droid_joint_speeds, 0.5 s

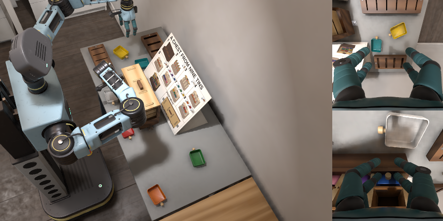R joints 93 -4 -104 98 70 -79 15, 391 105 81, 34 1 -94, -1 100 0, 26, tips 19 -21 131, 19 21 131, -19 21 131, -19 -21 131. L joints 99 56 -84 82 93 -104 -64, 522 346 246, 0 0 -100, 0 100 0, 70, tips 19 43 131, 19 -43 131, -19 -43 131, -19 44 131. Torso joints 653. Base. Camera 151 -723 1352, 27 43 -86, 91 -41 8

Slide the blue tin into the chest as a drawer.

[-0.01, -0.01, 0.00, -0.02, 0.00, 0.00, -0.01, 0.76, 0.000, 0.000, 0.000, 0.000, 0.000, 0.000, 0.000, 0.000, 0.000, 0.000, 0.000, 0.000, 0.00, 0.00, 0.00, -0.01, 0.00, 0.00, 0.00, 0.37, 0.000, 0.000, 0.000, 0.000, 0.000, 0.000, 0.000, 0.000, 0.000, 0.000, 0.000, 0.000, 0.000, 0.000, 0.000, 0.000]
